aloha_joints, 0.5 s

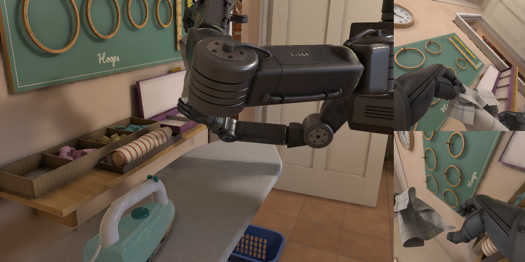R joints 26 2 -19 67 145 -50 -31, 573 18 1129, -15 88 46, 94 -1 33, 49, tips 13 9 105, 17 70 106, 3 71 105, -10 72 102, -23 73 92. L joints 85 57 -62 122 69 -38 30, 513 74 1337, 46 -49 -74, -50 54 -67, 0, tips 11 -51 97, 16 -38 102, 2 -46 104, -11 -41 103, -23 -43 92. Torso joints 831. Base. Camera 37 911 1366, 48 -82 -30, -87 -50 0
[1.490, 1.003, -1.077, 2.135, 1.208, -0.661, 0.525, 0.00, 0.011, -0.051, 0.097, 0.016, -0.038, 0.102, 0.002, -0.046, 0.104, -0.011, -0.041, 0.103, -0.023, -0.043, 0.092, 0.453, 0.031, -0.333, 1.178, 2.533, -0.869, -0.542, 0.60, 0.013, 0.009, 0.105, 0.017, 0.070, 0.106, 0.003, 0.071, 0.105, -0.010, 0.072, 0.102, -0.023, 0.073, 0.092, 0.831, 0.000, 0.000, 0.000]

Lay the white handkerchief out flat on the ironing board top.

[1.489, 1.004, -1.077, 2.136, 1.207, -0.659, 0.524, 0.00, 0.016, -0.060, 0.091, 0.017, -0.032, 0.099, 0.004, -0.040, 0.101, -0.011, -0.042, 0.103, -0.023, -0.043, 0.092, 0.462, -0.041, -0.394, 1.149, 2.659, -0.861, -0.595, 0.58, 0.012, 0.009, 0.105, 0.017, 0.070, 0.105, 0.003, 0.070, 0.105, -0.010, 0.071, 0.102, -0.023, 0.072, 0.092, 0.831, 0.000, 0.000, 0.000]
